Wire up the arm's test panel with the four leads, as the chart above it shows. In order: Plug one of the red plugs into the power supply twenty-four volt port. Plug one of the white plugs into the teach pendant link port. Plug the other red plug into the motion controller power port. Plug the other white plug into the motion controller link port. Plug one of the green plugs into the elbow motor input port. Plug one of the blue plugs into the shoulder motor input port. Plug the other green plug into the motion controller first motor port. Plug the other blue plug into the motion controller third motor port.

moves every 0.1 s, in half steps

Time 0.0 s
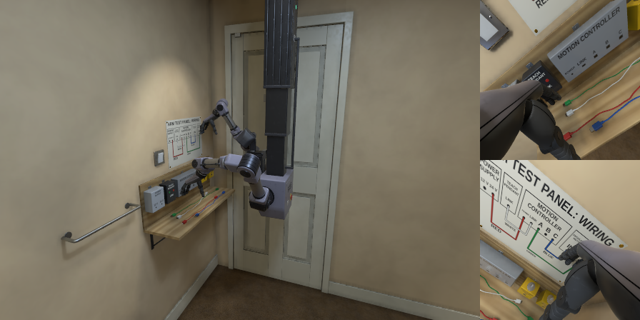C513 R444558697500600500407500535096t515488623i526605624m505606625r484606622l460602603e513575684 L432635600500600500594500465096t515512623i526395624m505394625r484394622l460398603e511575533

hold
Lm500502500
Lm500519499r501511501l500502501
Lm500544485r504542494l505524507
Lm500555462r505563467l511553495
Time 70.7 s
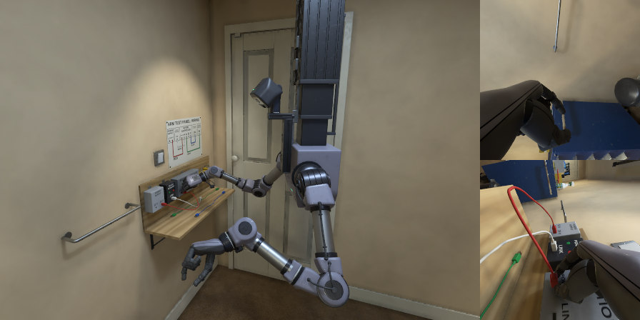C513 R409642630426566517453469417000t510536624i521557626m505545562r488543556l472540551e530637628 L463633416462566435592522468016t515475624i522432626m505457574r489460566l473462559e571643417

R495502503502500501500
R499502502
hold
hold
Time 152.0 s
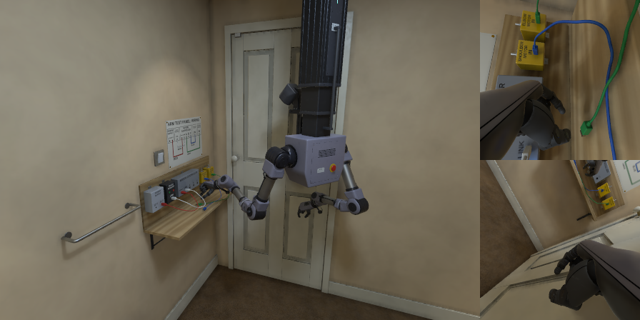C513 R615712684497590543402489517015t514525624i522567626m505543574r489540566l473538559e669649589 L433662653430567475546515412016t515475624i522432625m505456574r489460566l473463560e523656584

L498520479
L500506494500498500500
hold
hold
hold
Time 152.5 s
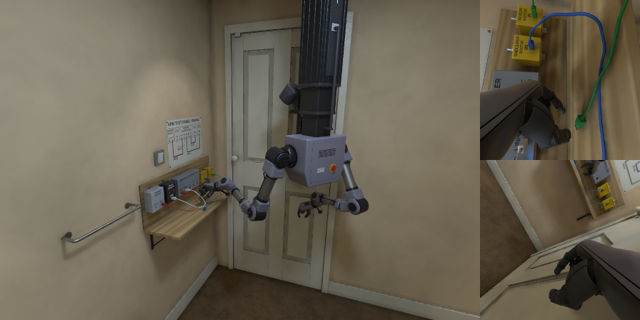C513 R615712684497590543402489517015t514525624i522567626m505543574r489540566l473538559e669649589 L433664652430567473547515413016t515475624i522432625m505456574r489460566l473463560e523656582

L496512501500498500500
L492524500
L490530499
L494528498
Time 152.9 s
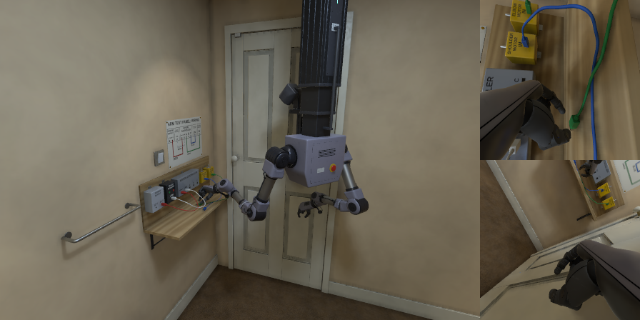C513 R615712684497590543402489517015t514525624i522567626m505543574r489540566l473538559e669649589 L431669652430567473548515414016t515475624i522432625m505456574r489460566l473463560e523656581

L496524499
L498518499
L498510499
hold
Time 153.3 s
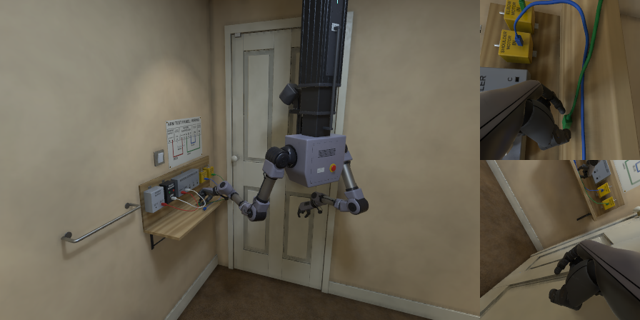C513 R615712684497590543402489517015t514525624i522567626m505543574r489540566l473538559e669649589 L431672651430566473548515414016t515475624i522432625m505456574r489460566l473463560e523656581

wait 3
Lt501496500i500502501
Lt501495500i500503501
Lt500495500i499504500
Lt500496500i500506500
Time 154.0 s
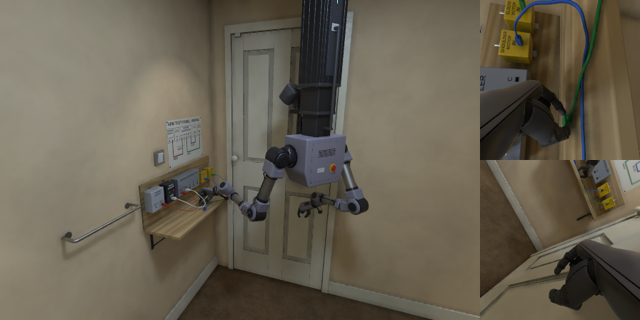C513 R615712684497590543402489517015t514525624i522567626m505543574r489540566l473538559e669649589 L431672651430567473548515414009t515470624i522435626m505456574r489460566l473463560e523656581

Lt500496500i500506500
Lt500496500i500505500
Lt500496500i500506500
Lt500498499i500504499
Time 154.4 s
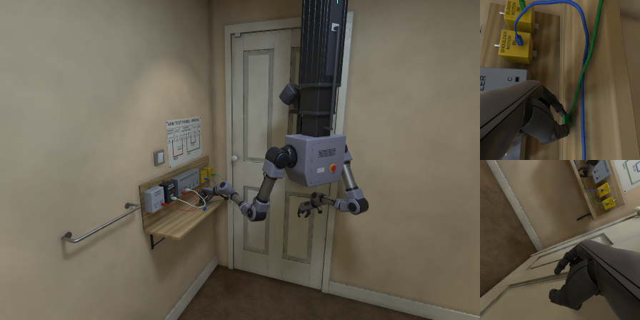C513 R615712684497590543402489517015t514525624i522567626m505543574r489540566l473538559e669649589 L431672651430567473548515414004t515467625i522440627m505456574r489460566l473463560e523656581

Lt501492497i499510496m500500498r500500498l500500498
Lt502486495i499514494m500500497r500500497
Lt502484495i499515494m500500497l500500497
Lt503484495m500500497r500500497
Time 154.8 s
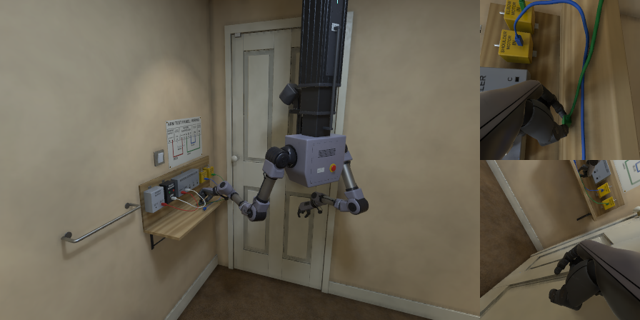C513 R615712684497590543402489517015t514525624i522567626m505543574r489540566l473538559e669649589 L431672651430567473548515414002t514466624i521442625m505456571r489460563l473463557e523656581

Lm500500497r500500497l500500498
Lm500500497l500500498
Lm500500497r500500497l500500498
L500494500502502499500
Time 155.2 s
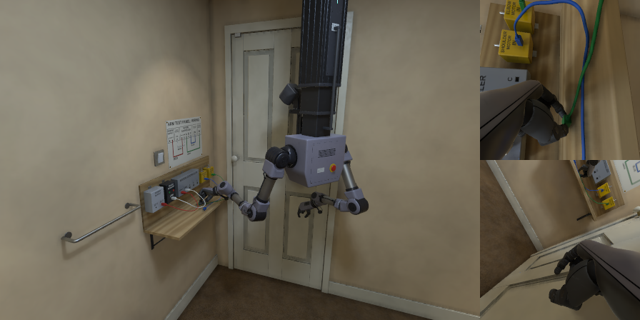C513 R615712684497590543402489517015t514525624i522567626m505543574r489540566l473538559e669649589 L431672652431567473548515414002t514466624i521442625m505456567r489460559l473463555e523656581

L500484500502508499500m500500497r500499497l500499498
L496468499502516501500
L494452500502524501500t504485495m500500497r500499498l500499498
L494440500504530501500
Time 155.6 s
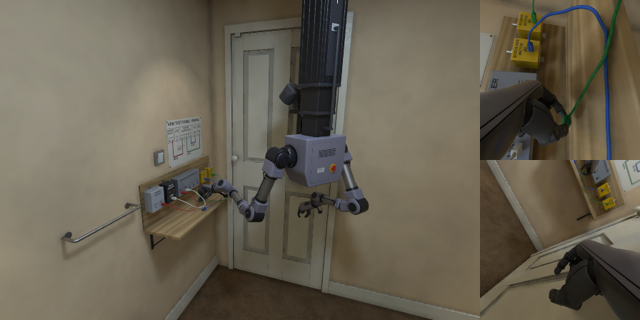C513 R616712684497590543402489517015t514525624i522567626m505543574r489540566l473538559e669649589 L430664652428567484537517408002t514466624i521442625m505456564r488459557l473462553e520656577

L494434500504536501500
L492436500504536499500m500499499r500498499l500499499
L490436497504536499500
L490438493504536499500
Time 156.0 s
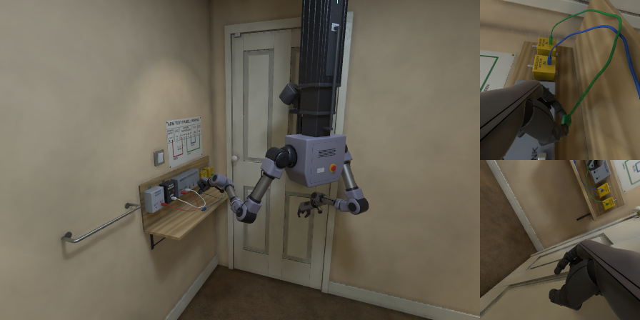C513 R615712684497590543402489517015t514525624i522567626m505543574r489540566l473538559e669649589 L429651653426567504512520403002t514466624i521442625m505455563r488457556l472461551e508650565

L488442490504536501500
L487446488504534501500
L485448487504534499500
L485456487504530499500
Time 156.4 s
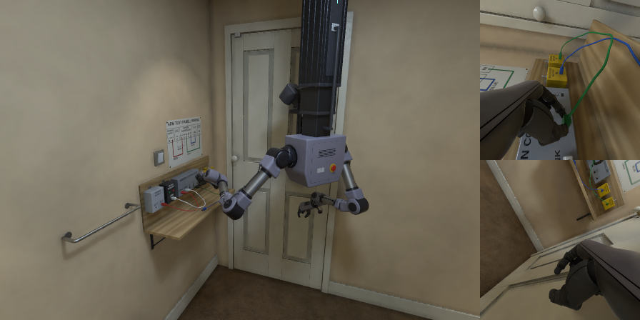C513 R616712684497590543402489517015t514525624i522567626m505543574r489540566l473538559e669649589 L426640651429566524488522403002t514466624i521442625m505455563r488457556l472461551e492635548

L484466489504522499500
L489482495502514499500
L496492499
hold
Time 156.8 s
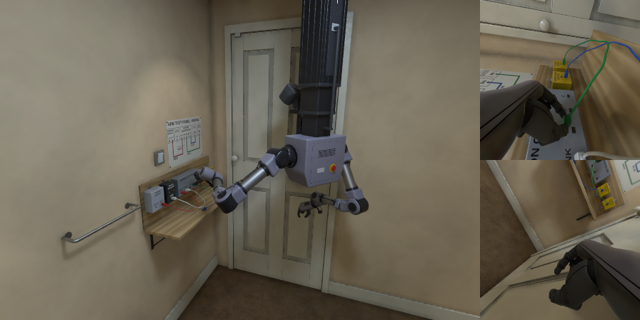C513 R615712684497590543402489517015t514525624i522567626m505543574r489540566l473538559e669649589 L425636650431566531480523405002t514466624i521442625m505455563r488457556l472461551e484622540

Lt505485495l500499499
hold
hold
hold
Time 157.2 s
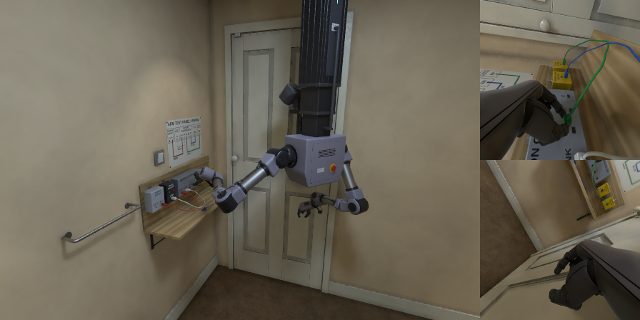C513 R615712684497590543402489517015t514525624i522567626m505543574r489540566l473538559e669649589 L425636650431566531480523405003t515466624i521441625m505455563r488457556l472460550e484622539

L498510499502500499500
L496520499
L496526501503500497500
L493524502503502497500
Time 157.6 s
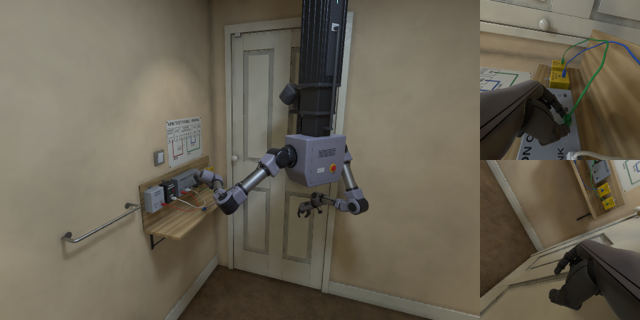C513 R615712684497590543402489517015t514525624i522567626m505543574r489540566l473538559e669649589 L424640650432566532480525405003t515466624i521441625m505455563r488457556l472460550e485624540

L491518504
L489512503
hold
hold
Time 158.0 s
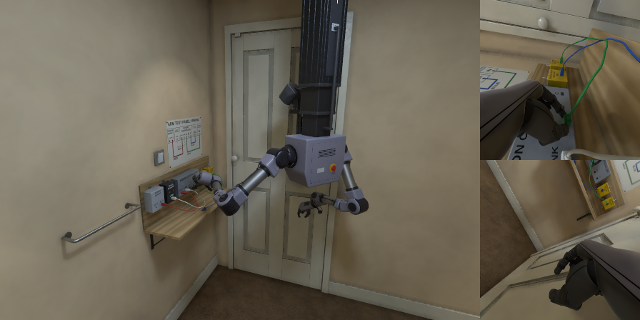C513 R615712684497590543402489517015t514525624i522567626m505543574r489540566l473538559e669649589 L422642651433566533480526406003t515466624i521441625m505455563r488457556l472460550e486626542

hold
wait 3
L498500501
L496500501496504501500
L493500502495506503500
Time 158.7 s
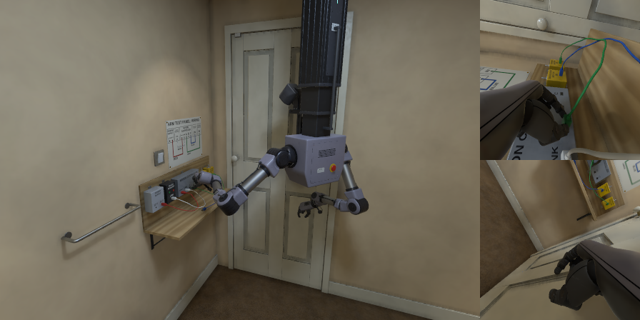C513 R616712684497590543402489517015t514525624i522567626m505543574r489540566l473538559e669649589 L422642651433567533478524406003t515466624i521441625m505455563r488457556l472460550e486626542

L491498504
L488500505
L488500505
L488500505
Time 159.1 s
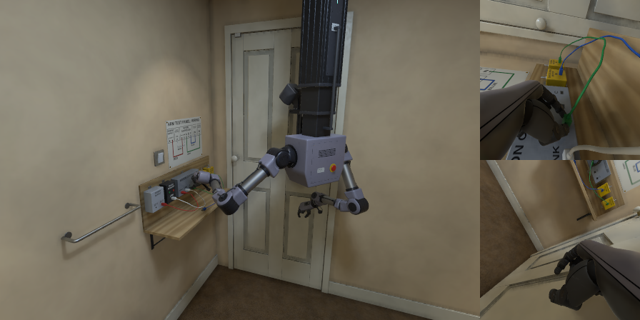C513 R616712684497590543402489517015t514525624i522567626m505543574r489540566l473538559e669649589 L420642652433567533477524406003t515466624i521441625m505455563r488457556l472460550e485626544

L486500504
L500500500
hold
L502500499
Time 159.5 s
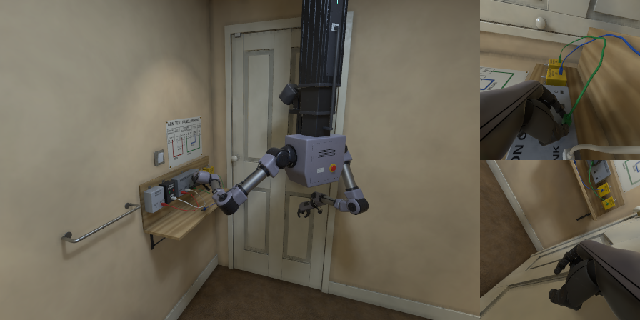C513 R615712684497590543402489517015t514525624i522567626m505543574r489540566l473538559e669649589 L420642652433566533477524406003t515466624i521441626m505455563r488457556l472460550e485626544

hold
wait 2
Lt504483494i499518492
L496500501t505473489i498527486r500501501l500500501
L491498502t505469486i497531483
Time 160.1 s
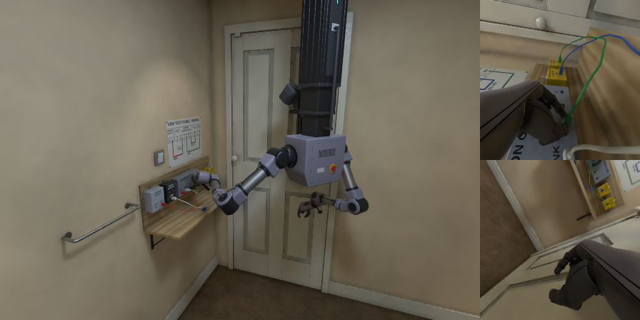C513 R615712684497590543402489517015t514525624i522567626m505543574r489540566l473538559e669649589 L420642652433566533477524406002t515466624i521442625m505455563r488457556l472460551e485626544

L489498503t506468485
L486498504
L482498505i498531483r500499499l500500499
L479498506
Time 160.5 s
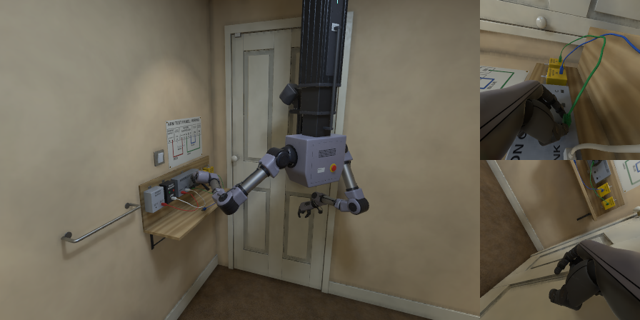C513 R616712684497590543402489517015t514525624i522567626m505543574r489540566l473538559e669649589 L419642652433567533477524406001t515465624i521442625m505455563r488457556l472460551e485626546

L477498508
L474498509t504469486
L475496507
L472496509
